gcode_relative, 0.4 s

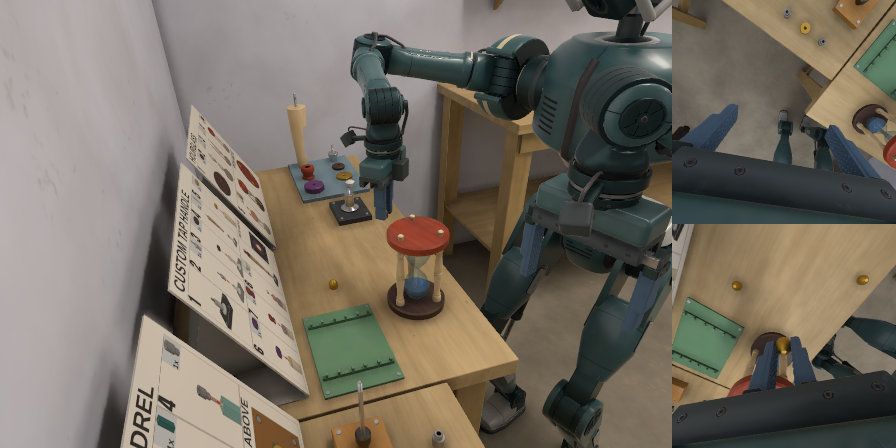R 457 -177 983, 0 -1 -100, -90 -43 0, 18. L 519 237 1080, 1 0 -100, 0 -100 0, 110. Base. Camera 946 418 1423, -46 -72 -52, -82 57 -7

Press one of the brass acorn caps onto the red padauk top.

T1 G91 G1 X33.4 Y58.2 Z38.4 A-0.1 B-0.1 C-9.4 S0.4
